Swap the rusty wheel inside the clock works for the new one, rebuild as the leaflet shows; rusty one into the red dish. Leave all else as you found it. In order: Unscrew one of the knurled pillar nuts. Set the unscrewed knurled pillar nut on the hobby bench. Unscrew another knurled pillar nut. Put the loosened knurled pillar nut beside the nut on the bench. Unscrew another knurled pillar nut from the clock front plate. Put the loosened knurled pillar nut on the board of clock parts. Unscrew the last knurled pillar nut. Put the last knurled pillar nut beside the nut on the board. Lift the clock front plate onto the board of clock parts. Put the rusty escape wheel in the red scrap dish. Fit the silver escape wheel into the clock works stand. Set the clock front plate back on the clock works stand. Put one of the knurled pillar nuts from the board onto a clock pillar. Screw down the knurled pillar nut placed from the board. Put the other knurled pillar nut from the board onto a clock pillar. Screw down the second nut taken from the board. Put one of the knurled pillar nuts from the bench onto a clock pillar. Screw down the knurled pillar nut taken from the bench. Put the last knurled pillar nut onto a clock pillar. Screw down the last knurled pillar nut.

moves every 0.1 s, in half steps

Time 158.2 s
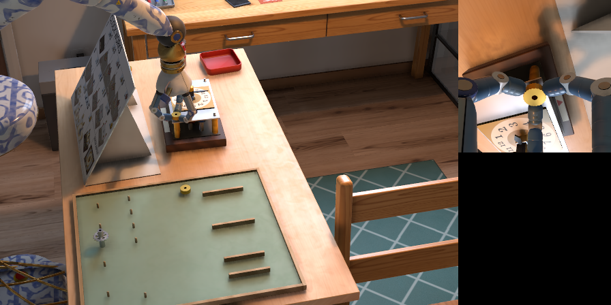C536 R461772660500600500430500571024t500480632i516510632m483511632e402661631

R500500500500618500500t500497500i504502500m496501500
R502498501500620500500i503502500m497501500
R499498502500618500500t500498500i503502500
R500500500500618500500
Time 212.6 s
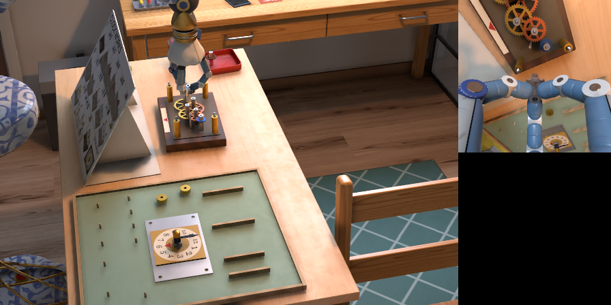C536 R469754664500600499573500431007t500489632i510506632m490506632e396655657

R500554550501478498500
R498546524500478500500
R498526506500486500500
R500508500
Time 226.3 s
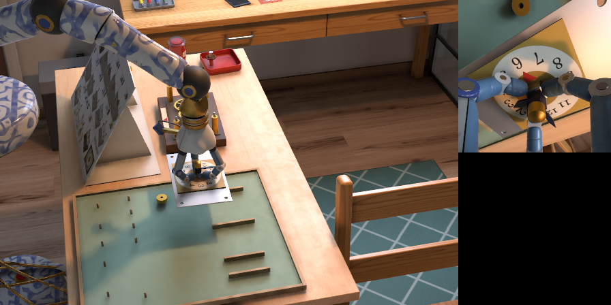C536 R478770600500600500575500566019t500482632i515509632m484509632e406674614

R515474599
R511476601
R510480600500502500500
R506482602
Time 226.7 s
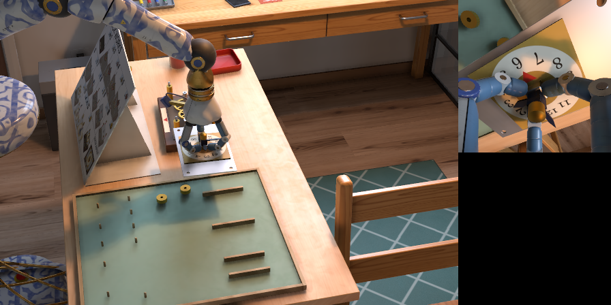C536 R481766621500600499576500565019t500482632i515509632m484509632e407669626

R501482603
R497482602m515494490
R493486601
R491486600
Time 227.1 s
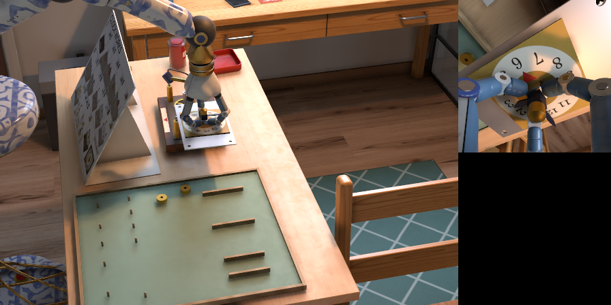C536 R480763644500600499576500565019t500482632i515509632m485509632e406666637

R487486599
R483488598
R480490598500502500500
R477494598
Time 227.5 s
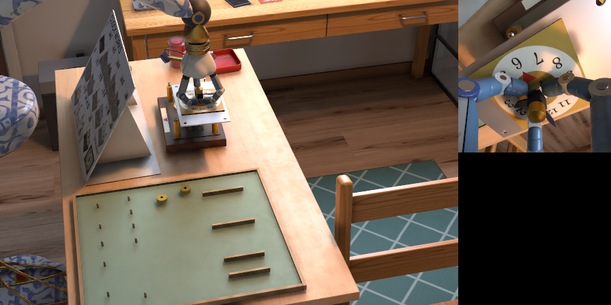C536 R476761665501600499577500564019t500482632i515509632m485509632e404664647

R474498596
R474506583
R480512564
R485520540
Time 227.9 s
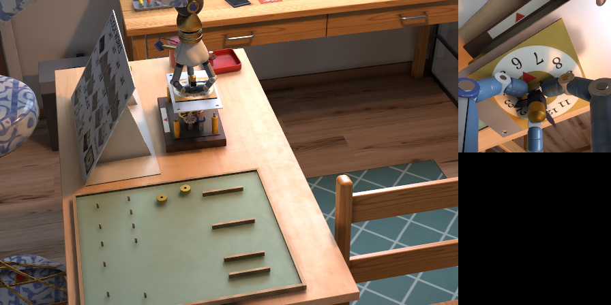C536 R471764682500600499577500564019t500482632i515509632m485509632e403663657

R492522519
R498512506
R499502502
hold
hold
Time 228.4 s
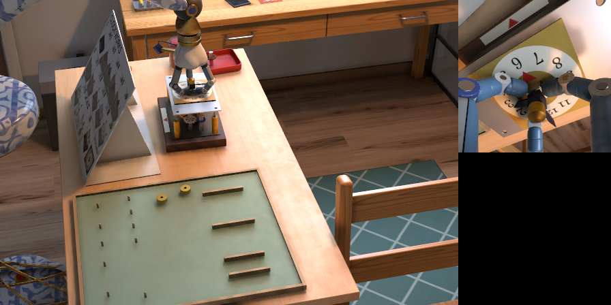C536 R470767683500600499577500564019t500482632i515509632m485509632e403665658

hold
hold
hold
R498494499t500508495m514492489
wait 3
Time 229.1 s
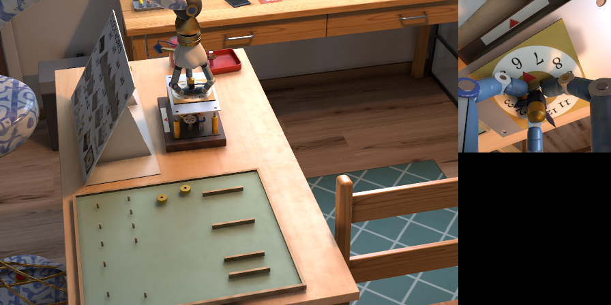C536 R470766683500600499577500564019t500482632i515509632m485509632e403665658

R518492497
R535486493503502500500
R541488492
R535488493500500500500
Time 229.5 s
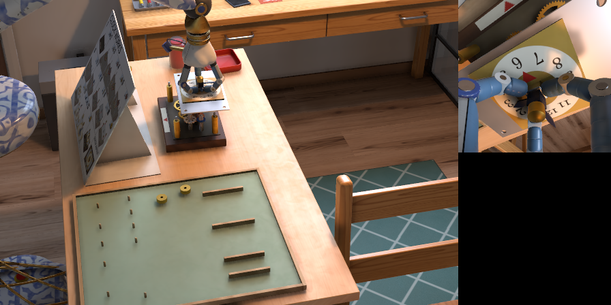C536 R477764682500600500577500564019t500482632i515509632m484509632e406669657

R519492496
R505496497
hold
hold
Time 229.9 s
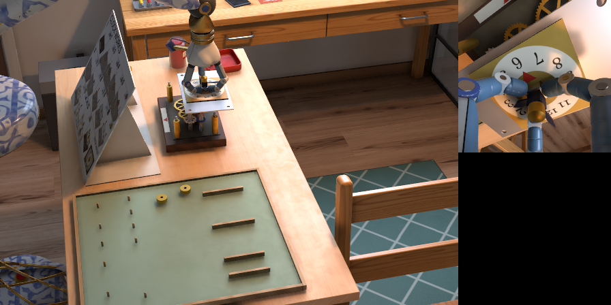C536 R479764681500600500577500564019t500482632i515509632m484509632e407671657

R487498502
R476502503500500497500
R469504505
R469504505
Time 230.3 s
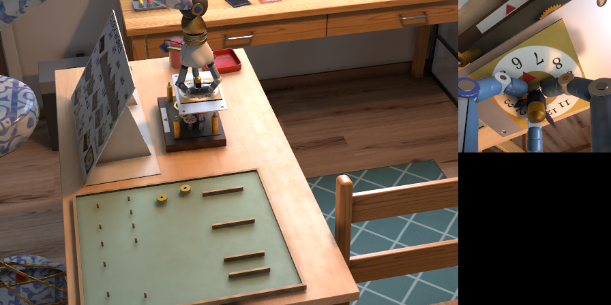C536 R474765682502600500577499564019t500482632i515509632m484509632e405667657

R472502505500500500500
R475500505
R482500503
R493498502500500500500
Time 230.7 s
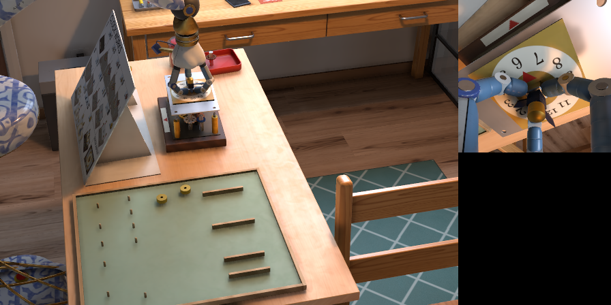C536 R470766683502600500577499564019t500482632i515509632m484509632e403663658

Ri487495492
hold
hold
R498500499
R498504499
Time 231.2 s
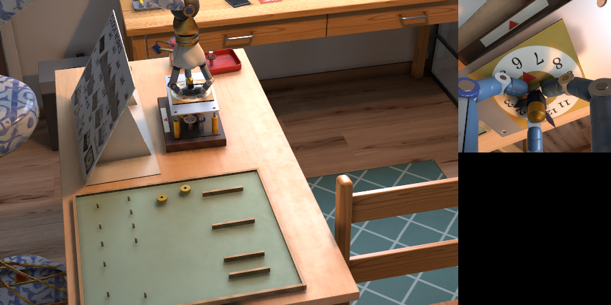C536 R470767683502600500577499564019t500482632i515509632m484509632e403663658

R498506499
R500506500
hold
hold
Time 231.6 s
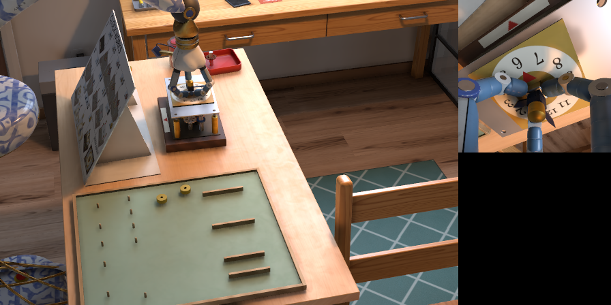C536 R470768683502600500577499564019t500482632i515509632m484509632e403664658

hold
R500496500498498499500
R500498500
R497500500
R497502500
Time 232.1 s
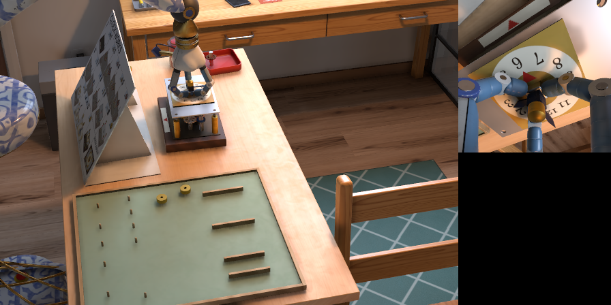C536 R470768683502600499576499565019t500482632i515509632m484509632e403664658

R500502500
R500504500
R498506499
R498506499
